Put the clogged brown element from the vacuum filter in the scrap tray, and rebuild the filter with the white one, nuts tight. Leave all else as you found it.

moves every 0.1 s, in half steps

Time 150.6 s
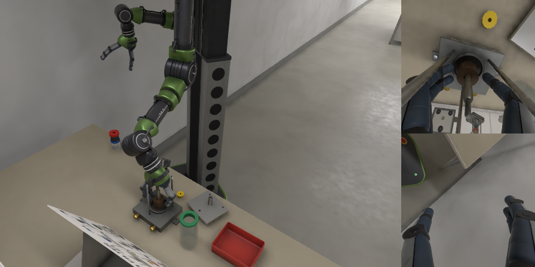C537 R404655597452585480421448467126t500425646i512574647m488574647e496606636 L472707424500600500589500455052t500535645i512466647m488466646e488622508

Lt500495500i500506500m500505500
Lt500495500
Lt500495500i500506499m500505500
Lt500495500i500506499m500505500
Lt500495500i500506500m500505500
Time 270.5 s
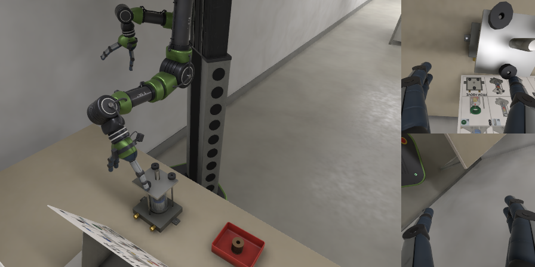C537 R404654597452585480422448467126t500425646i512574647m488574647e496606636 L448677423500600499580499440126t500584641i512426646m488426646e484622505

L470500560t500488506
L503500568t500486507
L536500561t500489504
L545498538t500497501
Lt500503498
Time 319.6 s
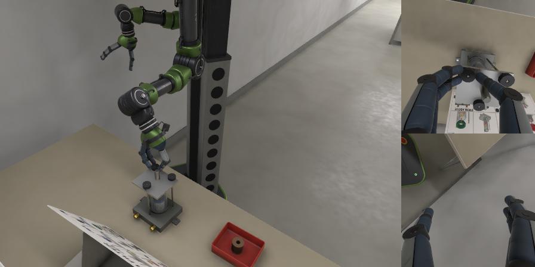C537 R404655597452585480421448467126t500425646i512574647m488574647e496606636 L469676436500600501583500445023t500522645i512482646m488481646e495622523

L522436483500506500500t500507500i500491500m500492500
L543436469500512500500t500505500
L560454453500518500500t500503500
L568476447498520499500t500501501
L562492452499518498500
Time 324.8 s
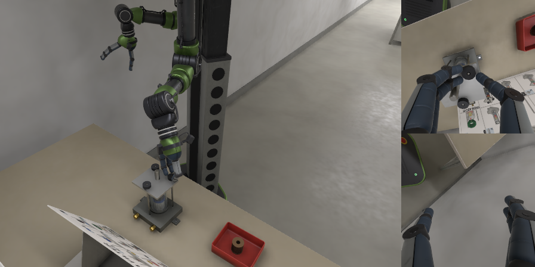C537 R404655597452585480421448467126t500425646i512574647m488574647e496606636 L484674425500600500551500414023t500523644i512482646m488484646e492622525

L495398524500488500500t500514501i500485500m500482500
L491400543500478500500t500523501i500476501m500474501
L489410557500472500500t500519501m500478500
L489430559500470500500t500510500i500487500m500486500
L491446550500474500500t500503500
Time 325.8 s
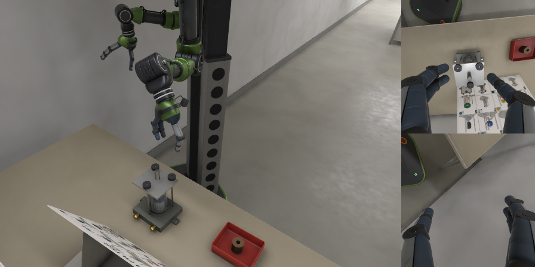C537 R404655597452585480421448467126t500425646i512574647m488574647e496606636 L481651437500600499568499427069t500544645i512457647m488458646e495621529

hold
hold
hold
hold
hold
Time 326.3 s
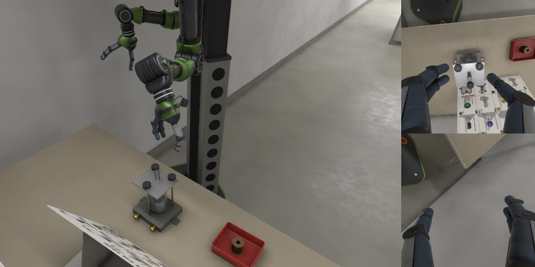C537 R404655597452585480421448467126t500425646i512574647m488574647e496606636 L481651437500600499568500427069t500544645i512457647m488458646e495621528

hold
hold
hold
hold
hold
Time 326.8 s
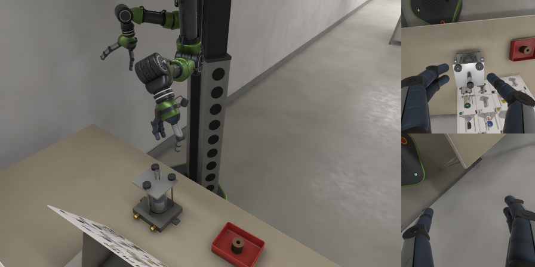C537 R404655597452585480421448467126t500425646i512574647m488574647e496606636 L481651437500600499568500427069t500544645i512457647m488458646e495621528

done
